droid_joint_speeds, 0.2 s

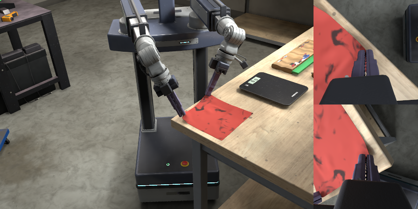R joints -11 65 98 23 -76 7, 640 41 930, 16 41 -90, 7 -91 -41, 1. L joints 11 2 29 26 -85 -100, 513 151 931, 16 -41 -90, -99 -7 -15, 2. Torso joints 655. Camera 1640 33 1633, -83 -6 -55, -2 100 -8

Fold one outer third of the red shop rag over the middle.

[0.08, 0.021, 0.021, 0.20, -0.20, 0.10, 1.00, 0.05, -0.001, -0.011, 0.08, 0.05, 0.11, 0.99, -0.004]
